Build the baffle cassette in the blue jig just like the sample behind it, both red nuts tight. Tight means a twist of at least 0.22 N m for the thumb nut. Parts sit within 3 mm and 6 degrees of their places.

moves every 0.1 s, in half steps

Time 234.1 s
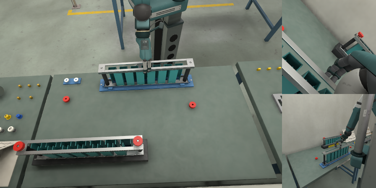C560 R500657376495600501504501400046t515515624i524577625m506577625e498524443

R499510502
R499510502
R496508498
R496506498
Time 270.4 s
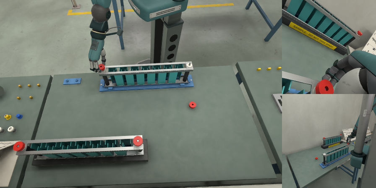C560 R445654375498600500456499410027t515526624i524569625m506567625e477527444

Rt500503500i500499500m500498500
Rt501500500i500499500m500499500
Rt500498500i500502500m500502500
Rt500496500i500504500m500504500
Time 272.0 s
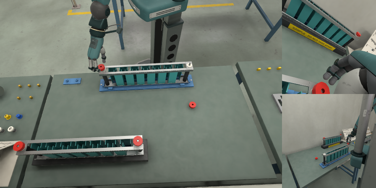C560 R446650375498600501457500410042t515518625i524575625m506575626e478525447

R500482504526482500500
R498494504536478498500
R498494504540476493500
R500492506541476491500
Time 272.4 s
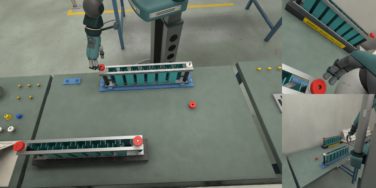C560 R446647376498597523470521407042t515518625i524576626m506575626e478525447

R500494506542474487500
R500496504542474487500
R498498504539474486500
R498498504534472486500
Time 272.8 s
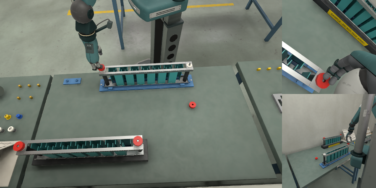C560 R446646379499587549490549413042t515518625i524576626m506575626e476531440

R498502504527474488500
R499514502516484494500
R500524500506502496500
R503520499500544500500
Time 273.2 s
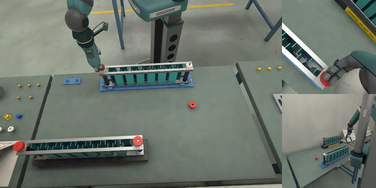C560 R445647379498580560502560420040t515518625i524573626m506574625e473536435

R506514502500586500500i500503500m500502500
R507512503501608498500i501505500m500504501
R508512501503612499500i501507500m500505501
R508510501503612499500m500506501
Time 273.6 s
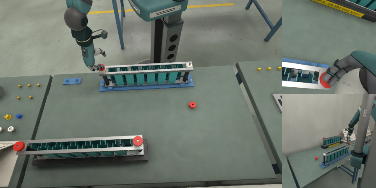C560 R448648378535581547452559435038t515518625i524571625m506572624e472535436

R509510499503612499500i501508501m500507502
R508512497503612499500i501508501m500507502
R506512496503612497500i501508501m500507502
R504512495503610499500i501509501m500508502
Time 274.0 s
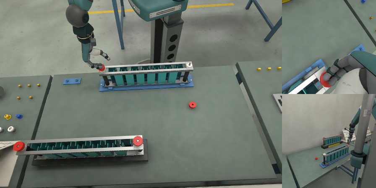C560 R450648375558580514422559479040t515518625i524573625m506573624e473533439

R502512494503608499500m500508502
R500512496501608498500i501510501m500509502
R500514496501608498500
R500514496503606499500i501511501
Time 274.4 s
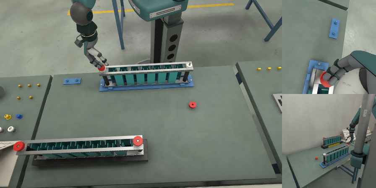C560 R449648372549580465434560545040t515518625i524573625m507573625e475531440

R498514495503606499500m500510503
R497514497501606498500i501511501
R496514498501606498500i501512501m499511503
R496514500501606498500
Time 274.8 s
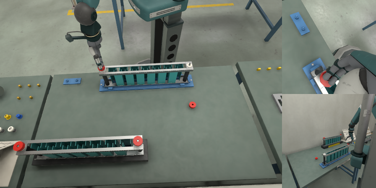C560 R446647370514580441481560577041t515518625i524574625m507574625e477530440

R496514500500600500500m499511502
R497514501500566500500i501512501
Ri501513501m500511502
Rm500512502
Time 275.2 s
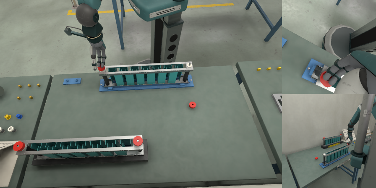C560 R444647370486580442519560578041t515518625i523574625m506575625e477531439

R502516501500502500500
hold
R504514502i501514500
R504504502
R504494502500494500500
